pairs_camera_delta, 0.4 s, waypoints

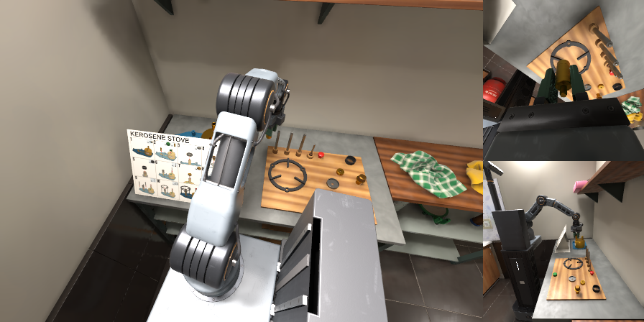R 117 -128 843, 0 61 79, 59 -64 49, 24. Base. Head -75 52. Camera 835, 0 -62 -79

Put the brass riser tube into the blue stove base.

position x=-1 y=+0 z=+0 rotation rx=+0.0 ry=+0.3 rz=+0.4 grip=-5 | base forward=+108 left=+8 turn_left=+2.5 | head pan=+0.1 tilt=+0.0
